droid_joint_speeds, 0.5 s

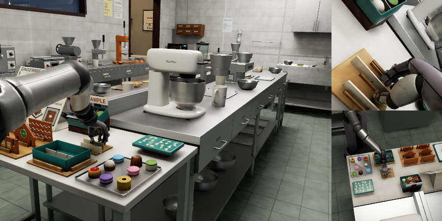R joints 103 24 36 59 89 40 -105, 678 -237 21, 0 0 -100, 87 -49 -1, 22, tips 13 22 104, 18 57 105, 3 57 105, -11 57 102. Torso joints 789. Base. Camera -407 -485 441, 97 -2 -25, -1 -100 4

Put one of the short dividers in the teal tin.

[0.00, 0.00, 0.00, 0.00, 0.00, 0.00, 0.00, 0.96, 0.000, 0.012, 0.000, 0.000, -0.018, 0.000, 0.000, -0.015, 0.000, 0.000, -0.015, 0.000, 0.000, 0.000, 0.000, 0.000]
